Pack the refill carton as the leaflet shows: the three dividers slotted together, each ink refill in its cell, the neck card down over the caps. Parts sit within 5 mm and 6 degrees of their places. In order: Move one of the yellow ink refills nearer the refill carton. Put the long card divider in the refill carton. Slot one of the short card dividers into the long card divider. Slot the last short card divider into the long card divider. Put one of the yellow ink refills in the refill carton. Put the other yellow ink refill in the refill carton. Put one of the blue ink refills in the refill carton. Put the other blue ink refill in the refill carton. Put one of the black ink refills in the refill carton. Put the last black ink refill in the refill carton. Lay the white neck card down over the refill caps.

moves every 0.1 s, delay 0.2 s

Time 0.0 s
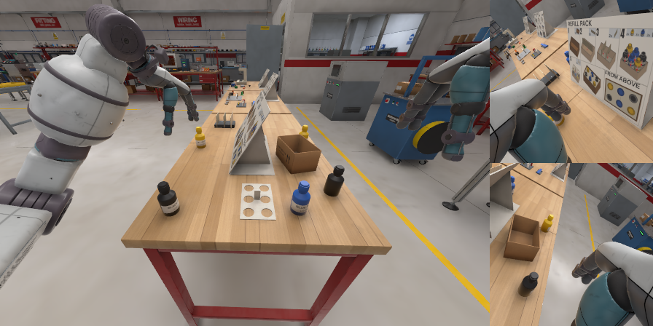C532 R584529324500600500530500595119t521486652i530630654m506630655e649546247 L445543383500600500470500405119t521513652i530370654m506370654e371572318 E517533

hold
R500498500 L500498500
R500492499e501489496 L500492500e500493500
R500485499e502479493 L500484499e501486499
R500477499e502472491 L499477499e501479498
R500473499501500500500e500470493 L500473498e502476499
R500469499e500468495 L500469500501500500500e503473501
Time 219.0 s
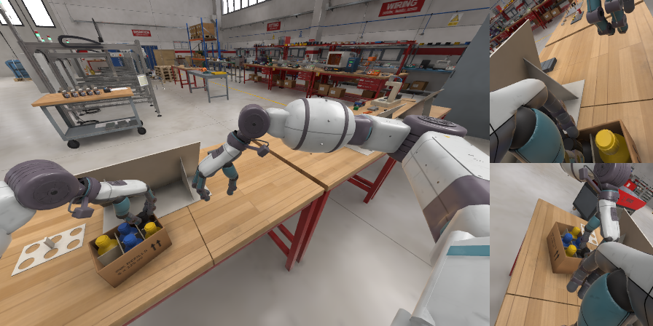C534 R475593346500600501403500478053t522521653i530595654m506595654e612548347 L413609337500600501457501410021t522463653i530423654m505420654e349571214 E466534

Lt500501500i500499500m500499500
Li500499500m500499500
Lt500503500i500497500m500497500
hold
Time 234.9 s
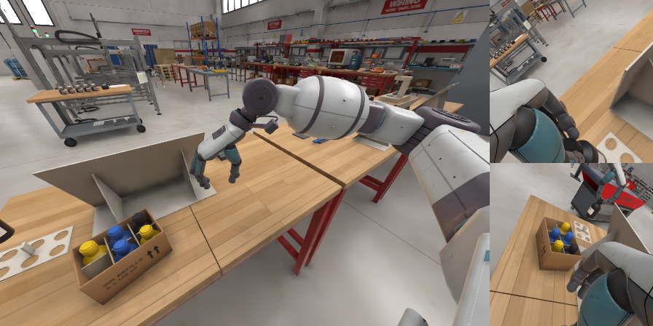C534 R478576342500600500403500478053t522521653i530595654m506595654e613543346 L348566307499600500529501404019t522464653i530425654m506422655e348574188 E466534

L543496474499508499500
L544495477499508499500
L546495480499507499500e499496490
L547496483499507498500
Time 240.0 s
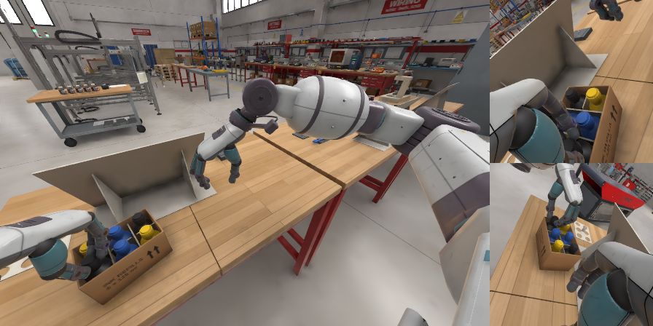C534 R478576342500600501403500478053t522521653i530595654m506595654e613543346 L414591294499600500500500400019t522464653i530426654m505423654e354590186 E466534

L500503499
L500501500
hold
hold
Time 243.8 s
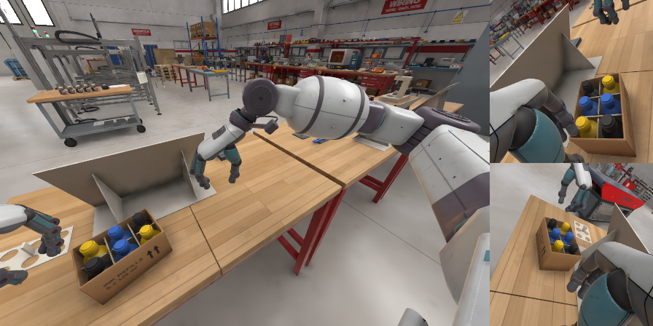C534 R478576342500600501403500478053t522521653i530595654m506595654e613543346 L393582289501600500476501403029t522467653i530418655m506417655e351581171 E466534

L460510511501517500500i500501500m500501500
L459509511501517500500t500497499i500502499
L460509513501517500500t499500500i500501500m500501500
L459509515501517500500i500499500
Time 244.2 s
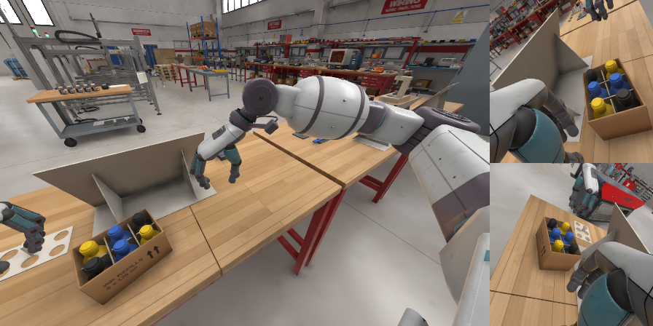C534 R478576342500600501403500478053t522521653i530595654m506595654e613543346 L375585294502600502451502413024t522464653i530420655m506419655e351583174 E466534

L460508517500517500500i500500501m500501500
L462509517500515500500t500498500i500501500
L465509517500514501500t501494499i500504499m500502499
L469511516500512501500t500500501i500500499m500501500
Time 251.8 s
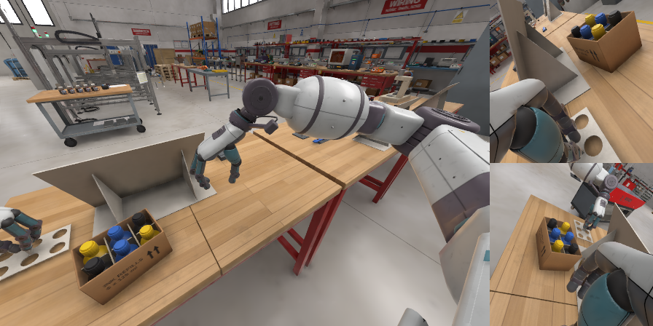C534 R478577342500600501403500478053t522521653i530595654m506595654e613543346 L341609312504600503417505444001t521452653i530431655m506430654e343546193 E466534

L509483489
L511478485500498500500
L513475483500497500500
L516473481500497500500e500488473
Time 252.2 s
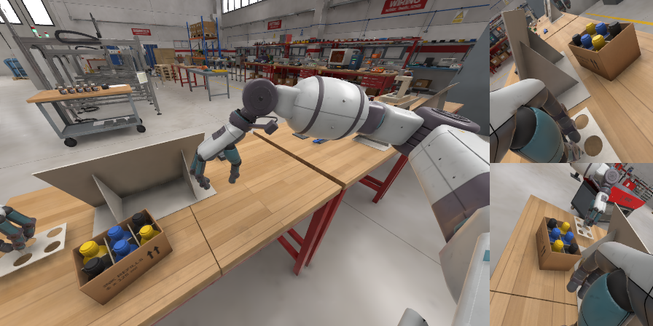C534 R478577342500600500403500478053t522521653i530595654m506595654e613543346 L343603308503600503418504444001t521452653i530431655m506430654e343545189 E466534

L519473480500497499500t501491497e501488472
L519473480500497499500t501489496i500508497e501490475
L519474481500497499500t501488496i499509497m500503499e502492475
L522479483499497500500t501487496e502494478
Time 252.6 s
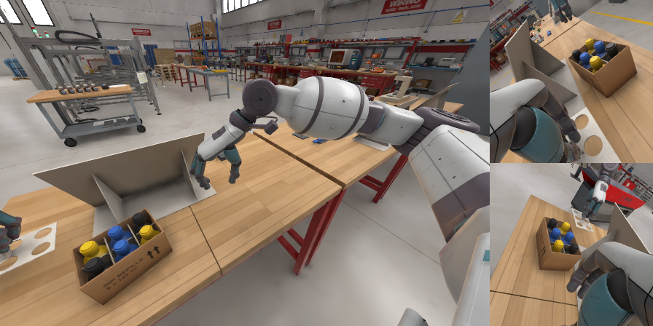C534 R478577342500600501403500478053t522521653i530595654m506595654e613543346 L351591300503600503421504439001t521451653i530431655m506430654e343539176 E466534

L526480485500497500500m501504498e502494481
L530484486499497499500t502488496i500510496e503495482
L531482488499497499500
L532481491500497499500
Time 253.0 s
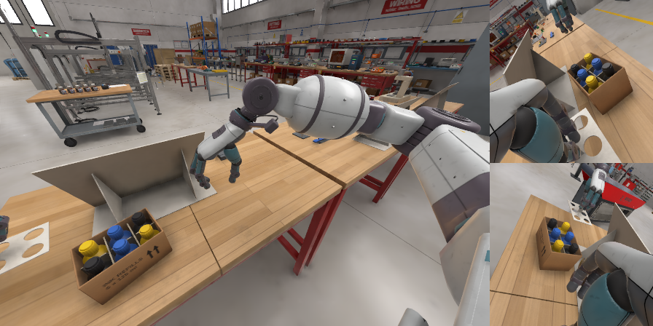C534 R478576342500600500403500478053t522521653i530595654m506595654e613543346 L361582293503600503423504436000t521451653i529431655m506430654e344536167 E466534

L534487492499497499500
L534486497
L533489500500498499500
L533491504500498499500e499494504
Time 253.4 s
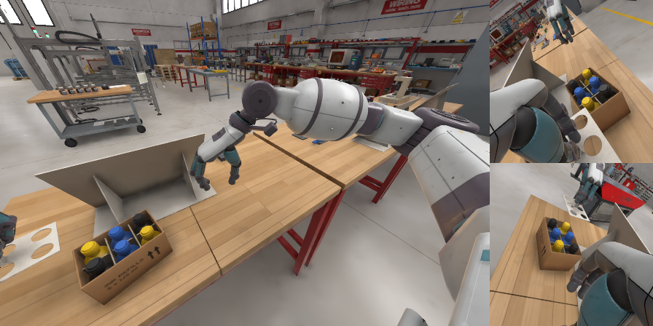C534 R478578343500600500403500478053t522521653i530595654m506595654e613543346 L374577291503600502426503433000t521451653i530432654m506431654e345536164 E466534

L532492507t502492498i499506498m500502500e498491509
L532494510
L532495513t502492497m500502499
L532499514
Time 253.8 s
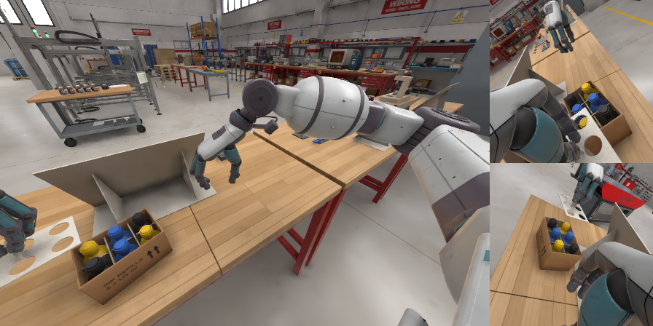C534 R478576342500600501403500478053t522521653i530595654m506595654e613543346 L388573293503600502427504431001t521452653i530431655m506430654e344532167 E466534

L532501515
L531503515
L532503515e498495524
L532503516e500492524
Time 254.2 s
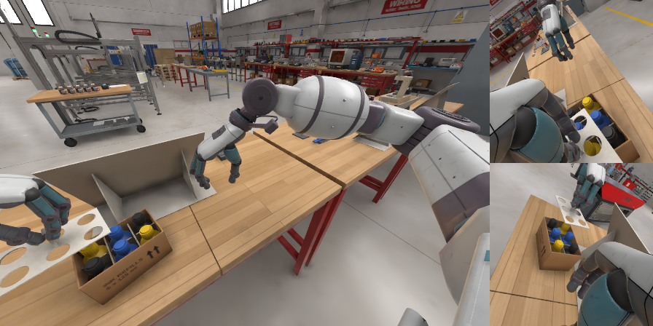C534 R478576342500600501403500478053t522521653i530595654m506595654e613543346 L401573299503600502427503432001t521452653i529431655m506431654e343531176 E466534

L532502516
L528504513t502490497i500508497
L522504510t502489497i500509497m500502499
L515506508t502492498i500507498
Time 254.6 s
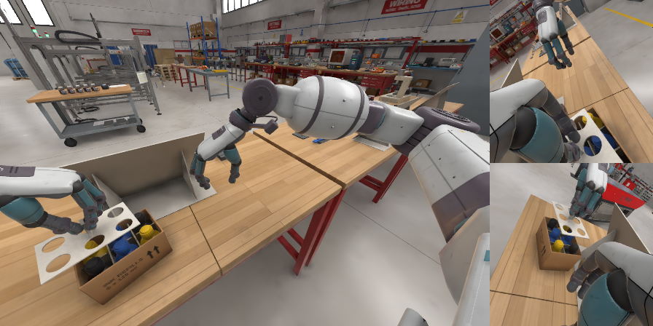C534 R478576342500600501403500478053t522521653i530595654m506595654e613543346 L413574305503600501427503432000t521452653i529431655m506431654e343529186 E466534

L510507505
L505508503
L502507502t502491497
L500505501
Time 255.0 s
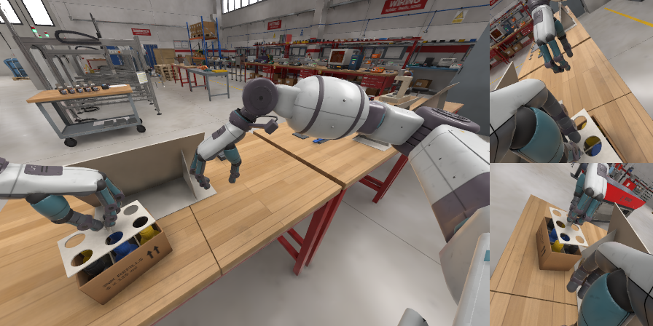C534 R478576342500600501403500478053t522521653i530595654m506595654e613543346 L418577307503600502427504432000t521452653i530431655m506431654e344529191 E466534

L500504500
hold
hold
hold
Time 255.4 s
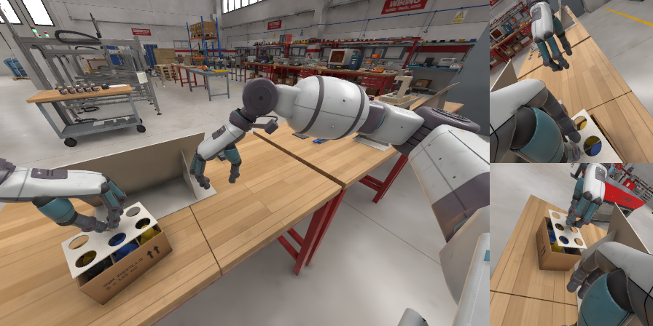C534 R478576342500600501403500478053t522521653i530595654m506595654e613543346 L418579307504600502427504432000t521452653i530431655m506431654e343530191 E466534

L500500500
L500501500500501499500
L499502500501502499500
L499503500501503498500
L499503500501503498500
L499504499501503498500
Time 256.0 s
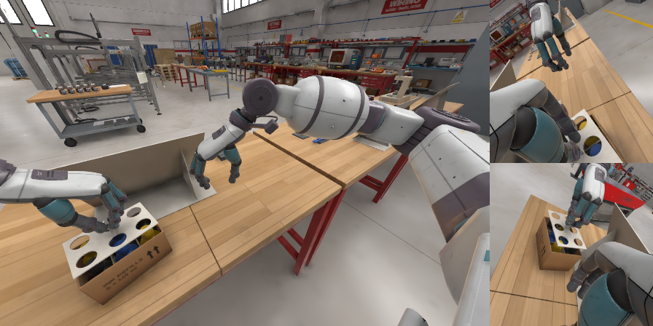C534 R478576342500600501403500478053t522521653i530595654m506595654e613543346 L418579308505600503426505433000t521452653i530431655m506431654e343532190 E466534

L499504499
L500504499500501499500
L501503500
hold
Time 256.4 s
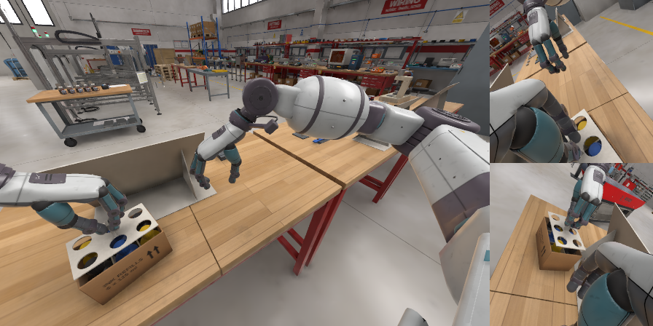C534 R478576342500600501403500478053t522521653i530595654m506595654e613543346 L418580307507600504424508436000t521452653i530431655m506431654e343533190 E466534

L500502500
L500501500
hold
hold
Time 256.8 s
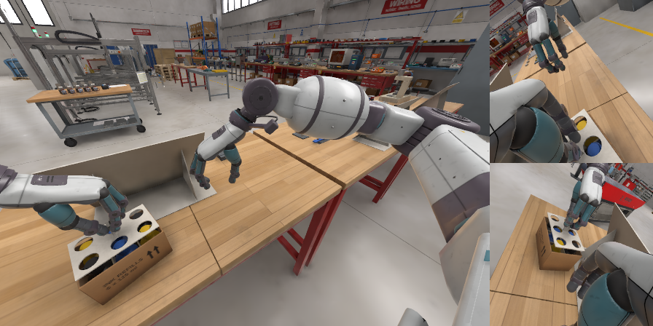C534 R478576342500600501403500478053t522521653i530595654m506595654e613543346 L418581307507600503424508436000t521452653i530431655m506431654e343534190 E466534

L499501500e500498499
L499502500t502492498i500507497m500501500e500498499
L499502500e500498499
L499503500
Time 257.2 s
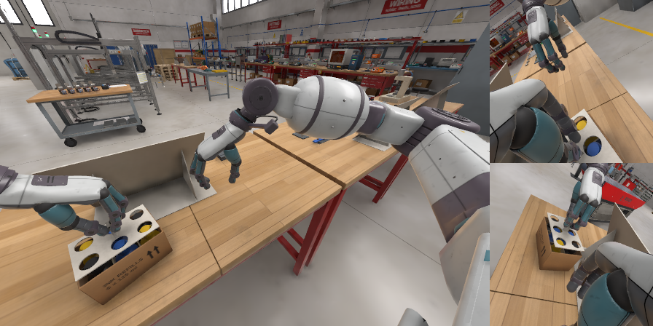C534 R478577342500600501403500478053t522521653i530595654m506595654e613543346 L418582307507600503424508436000t521452653i530431655m506431654e343533190 E466534

L499503500
L499504500
L500503501
L500504501
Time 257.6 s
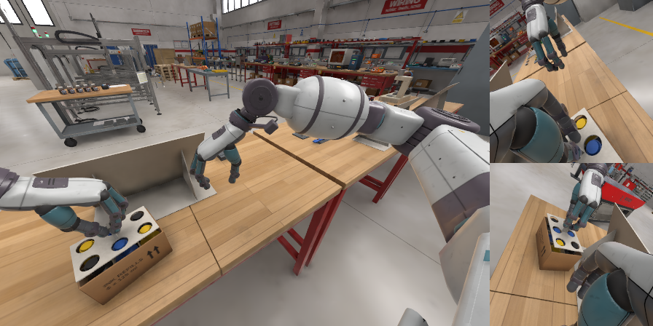C534 R478577342500600501403500478053t522521653i530595654m506595654e613543346 L417583307508600503424508436000t521452653i530432654m506430654e343534189 E466534

L501504500
L500504500
L500503500
L500502500
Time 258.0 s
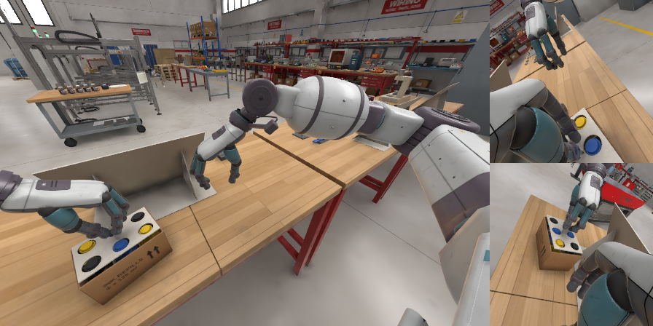C534 R478577342500600501403500478053t522521653i530595654m506595654e613543346 L418584307507600503424508436000t521452653i530432654m506430654e343535190 E466534

hold
hold
L500500500500501499500
L499501500
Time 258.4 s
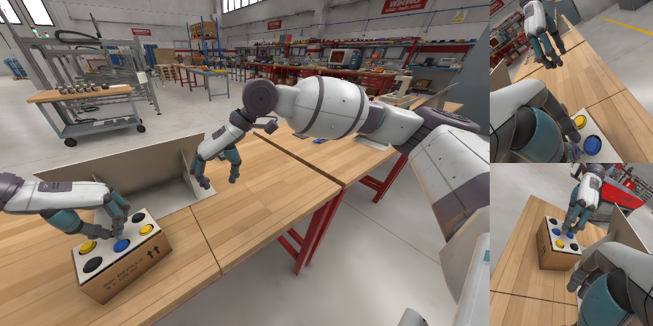C534 R478577342500600501403500478053t522521653i530595654m506595654e613543346 L418585307507600503424508436000t521452653i530432654m506430654e343535190 E466534

L498502500
L498502500
L499502500500500499500
hold
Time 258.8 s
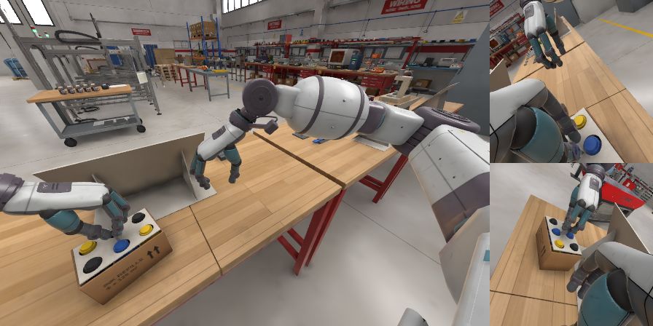C534 R478577342500600501403500478053t522521653i530595654m506595654e613543346 L417586307508600503423509436000t521452653i530432654m506430654e343535190 E466534

L499501500
hold
L499501500
L500501500
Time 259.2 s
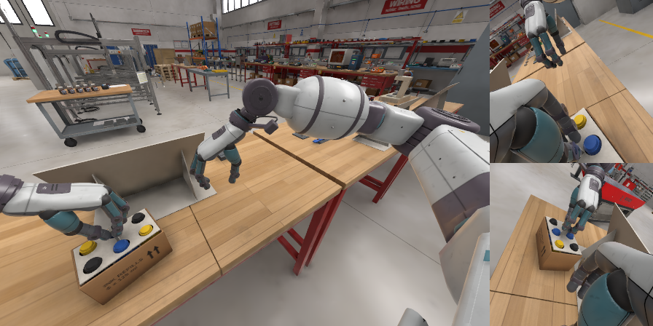C534 R478577342500600501403500478053t522521653i530595654m506595654e613543346 L417586307509600503423509436000t521452653i530432654m506430654e343536189 E466534

L500502500500500501500
L501503500
L501503500500500502500
L501503500
L501503500501500502500
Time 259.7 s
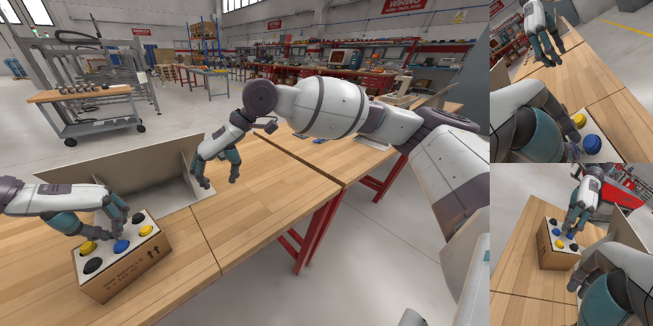C534 R478577342500600501403500478053t522521653i530595654m506595654e613543346 L417587307509600503423509436000t521452653i530432654m506430654e343536189 E466534

L501504499
L501504499t503492498m500502499
L501504500500500501500
hold
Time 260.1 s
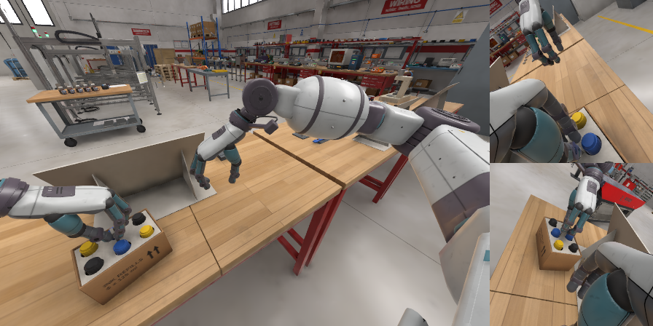C534 R478577342500600501403500478053t522521653i530595654m506595654e613543346 L417588307506600504423507436000t521452653i530432654m506430654e343536189 E466534

L501502500500500501500
L501502500
Lt503491497m500502499
Lt503490497i499507498m500503499
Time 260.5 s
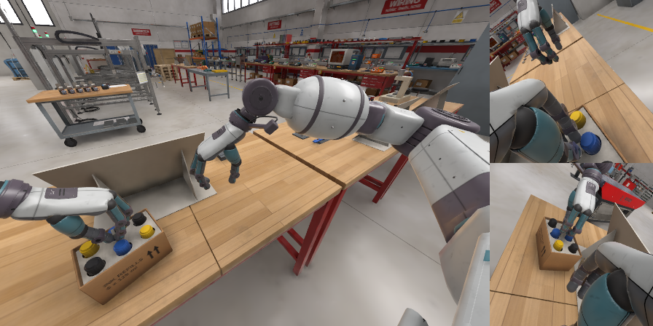C534 R478577342500600501403500478053t522521653i530595654m506595654e613543346 L417589307505600504423506436000t521452653i530433654m506431654e343536190 E466534

Lt503488496i499507497m500503498
Li499508497m500504498
Lt502494498i500504498m500502499
L500500500t500501500i500499500m500500501
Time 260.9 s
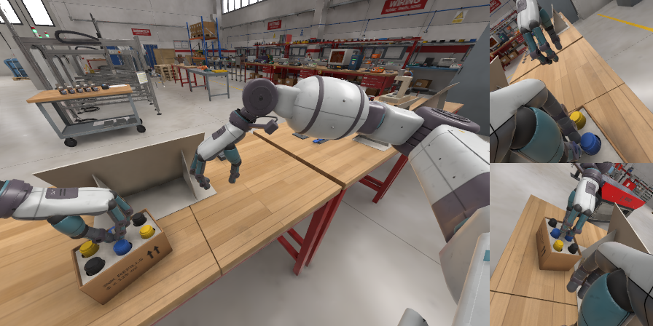C534 R478577342500600501403500478053t522521653i530595654m506595654e613543346 L418589307505600504423506436000t521451653i530433654m506431654e343536190 E466534

L500499500m500499500
L500498499t500501500i500499500m500499500
L500497499i500499500m500499500
Lt500501500i500498500m500498500
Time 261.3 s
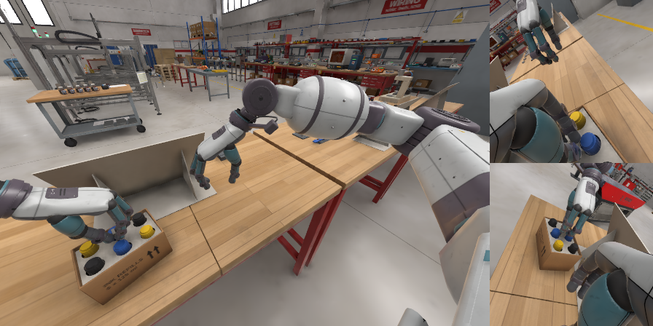C534 R478577342500600501403500478053t522521653i530595654m506595654e613543346 L418589307505600504423506436002t521453653i530432654m506429654e343536190 E466534

Lt501505500i500495500m500495500
Lt500506500i500494501m500495500
Lt500505500m500497500
hold
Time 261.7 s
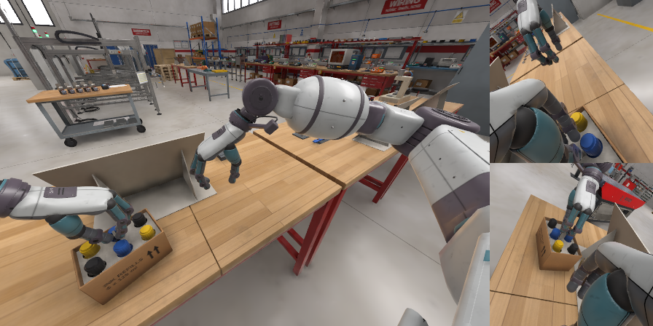C534 R478577342500600501403500478053t522521653i530595654m506595654e613543346 L418588307505600504423506436010t522457653i530427654m506425654e343536190 E466534

Li500499500
Lt500501500i500499500
L500498500
L499496501t500502500i500498500m500499500
L499491501m500498500e500494500
L499487500t500502500e501491501
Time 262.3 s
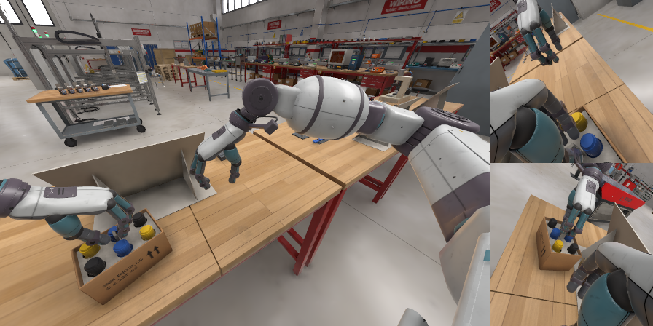C534 R478577342500600501403500478053t522521653i530595654m506595654e613543346 L418588307505600504423506436015t521460653i530425655m506424654e343536190 E466534

L499482499t500503500i500497500m500497500
L497480498t500502500i500498500m500498500
L493482494500498500500t500504500i500495500m500496500
L490483491500497500500t500502500i500498500m500499500
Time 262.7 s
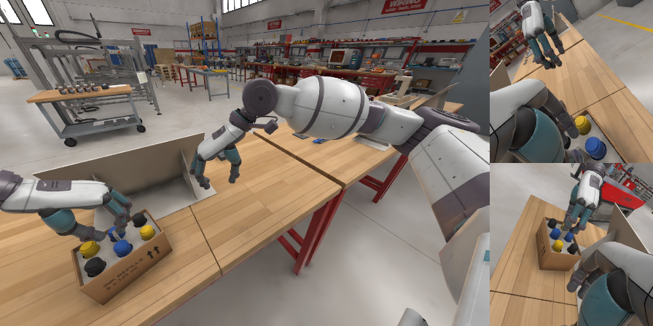C534 R478577342500600501403500478053t522521653i530595654m506595654e613543346 L417583307505600504423506436020t521463653i530422655m506421654e343533189 E466534

L486487484500495500500t500504500i500496500m500496500
L484491478500494500500t500502500i500499500m500498500
L480493474500493500500t500505500i500496500m500495500e501499462
L477494472500493500500t501501500i500499500m500499500e503499459
